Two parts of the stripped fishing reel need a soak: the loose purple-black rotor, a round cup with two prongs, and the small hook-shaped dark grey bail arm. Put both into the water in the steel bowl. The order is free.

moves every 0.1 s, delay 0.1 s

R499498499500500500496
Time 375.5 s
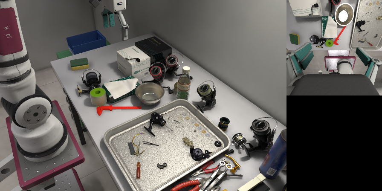C542 R473601449500600500553500415120e416526383

R501501494500501500500
R505506487500502500488
R511513477500503500500
R515519467500505500489
R517523460500506500500
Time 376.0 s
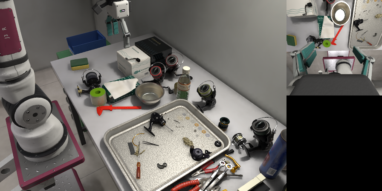C542 R477606442500600500549500413104e415526382

R519525457500506500488
R520526455500506499500
R520526455500507499488
R520525455500507500500
R520526456500507500489
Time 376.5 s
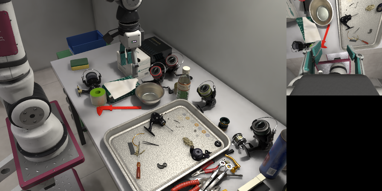C542 R488621418500600501538501408075e416526380

R521526456499507499500
R520525456499506499489
R520526455499506500500
R520526455500507500489
R521526456500507499500
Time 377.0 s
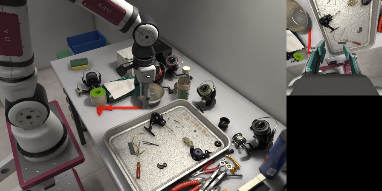C542 R500636394499600500526501403051e426527381

R520526457499506499495
R520526457499506499500
R520527457499507499500
R518532461500507499500
R516538467500506499500
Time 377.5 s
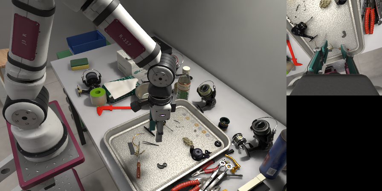C542 R511653370499600500513500401039e445532381

R512540475499505499500
R506539485499504499500
R503532493500503499500
R501521498
R500511499
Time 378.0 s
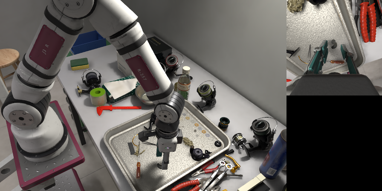C542 R516673360500600500505500400039e464542378

R499504500
hold
hold
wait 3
R499496501
hold
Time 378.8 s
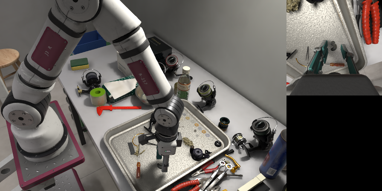C542 R516676360500600500505500400039e467544377

hold
hold
R499499500
R498501500500498500500
R498503500500497501500
R498503500500496500500
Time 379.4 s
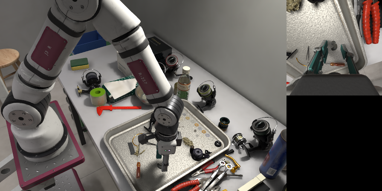C542 R516676360500600500507500400039e467544377

R498503500500497500500
R498503500
R499503500500499500500
R499502500
R499501500
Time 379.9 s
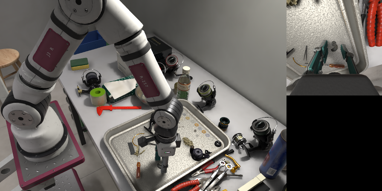C542 R516678360499600500511500401039e468545377

R499501500
R499501500
R500501500
R499498500
hold
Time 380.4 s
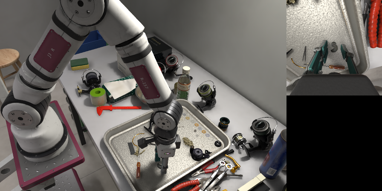C542 R516679360500600500511500401039e469546377

hold
hold
hold
hold
R500498500500500500470
hold
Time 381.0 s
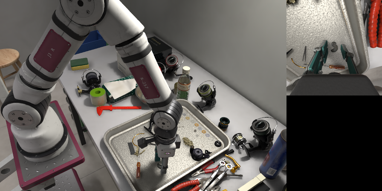C542 R515679360499600500511500401039e469546377

hold
hold
hold
hold
R499487500
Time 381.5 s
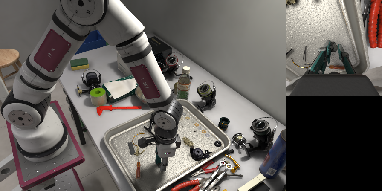C542 R516679360499600500511500401020e469546377

R499474501500500499500
R499462505
R498458511
R498468516
R497481517
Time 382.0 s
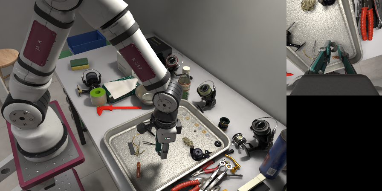C542 R515663364501600500511500401020e458538379

R498491511
hold
hold
hold
R499498509499497499500
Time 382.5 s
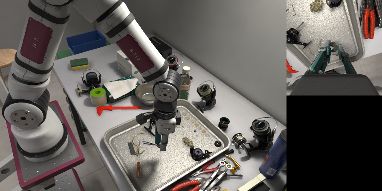C542 R515660368500600500511500401020e454536381

R498498521498494499500
R496497534497490499500
R496497544496487499500
R496497551496486499500
R496497554496485499500
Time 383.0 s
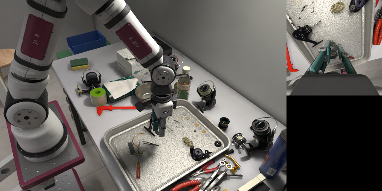C542 R514660385502600495528494404020e451535387

R495497555496484498500
R495497556496483498500
R496496554496484498500
R496496556497484498500
R496497556497484497500
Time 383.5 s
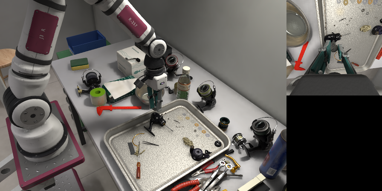C542 R511659416508599488555485418020e448536400

R496498554497484497500
R496501551497485497500
R496505546498486497500
R497509531499491498500
R498510517500495499500
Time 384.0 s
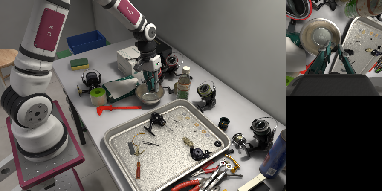C542 R509661443517598486575478437020e446541414

R499506507500498499500
hold
hold
hold
R500499499
hold
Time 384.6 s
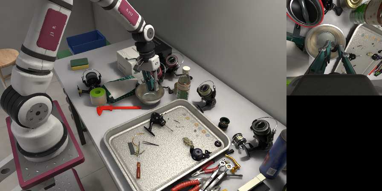C542 R509663447518597486576477439020e447543417

R499502499
R498509499
R497517498
R497521498
R498520499
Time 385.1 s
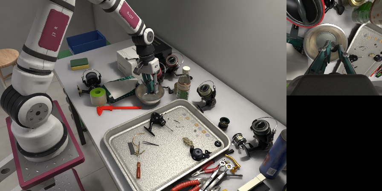C542 R508668446518597486576477439020e448545420

R499516499
R500511499
R499507499
R499503500500500500515
R499500500500500500506
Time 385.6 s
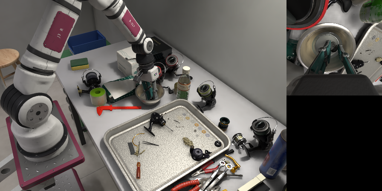C542 R508677446518597486576477439020e452549424

R499498500
hold
R499498499
hold
hold
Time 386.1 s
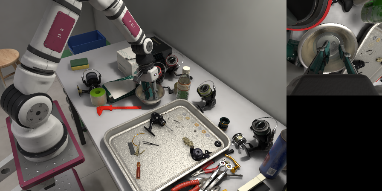C542 R508677446518597486576477439027e452549424

hold
hold
hold
hold
hold
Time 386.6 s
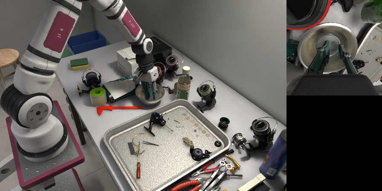C542 R508677446518597486576477439027e452549424

R500498498
hold
hold
R499499500
R499497500
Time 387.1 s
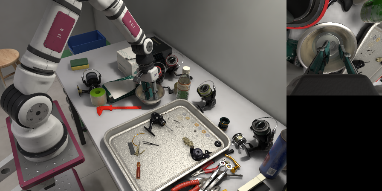C542 R508677446518597486576477439027e452549424

R499489500
R499478499
R502466494501503501500
R506459485501508501504
R513464472501517502500
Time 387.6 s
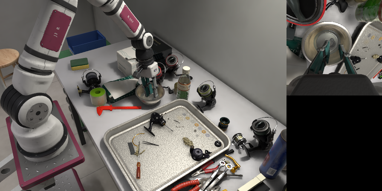C542 R508669445517597486575478438027e449545419

R519476461502525502511
R524488453503528502500
R525495451504528502518
R525498450504528502500
R525498451504529501520
